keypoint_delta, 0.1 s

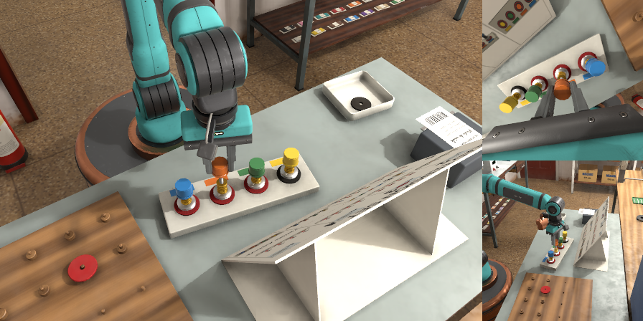R -43 553 459, 0 100 0, -99 0 -13, 29. Camera 664, -1 76 65, 100 1 0

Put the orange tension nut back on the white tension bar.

R500505498472501496529501503
